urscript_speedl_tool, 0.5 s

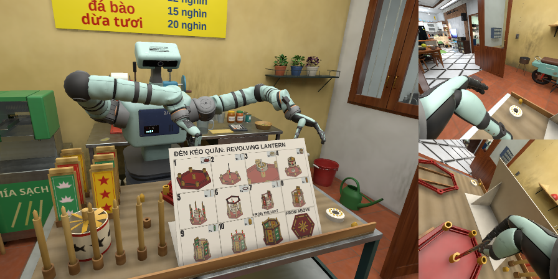R -46 328 816, 0 100 0, 74 0 -67, 0, tips 13 33 104, 13 48 106, 5 38 53. L 380 285 859, -9 71 -70, -99 -1 12, 81, tips 13 10 103, 18 -89 104, 3 -90 105. Base. Camera 510, 1 33 94, 100 -3 0

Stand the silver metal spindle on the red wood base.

speedl(in_tool([-0.006, -0.001, 0.007, -0.09, 0.01, 0.00]), a=5) # right
rq_move(254) # right
set_thumb([0.000, 0.000, 0.000]) # right
set_index([0.000, 0.000, 0.000]) # right
set_middle([0.000, 0.000, 0.000]) # right
speedl(in_tool([0.000, 0.000, 0.000, 0.00, 0.00, 0.00]), a=5) # left
rq_move(0) # left
set_thumb([0.000, 0.000, 0.000]) # left
set_index([0.000, 0.000, 0.000]) # left
set_middle([0.000, 0.000, 0.000]) # left
set_base([0.000, 0.000, 0.000])
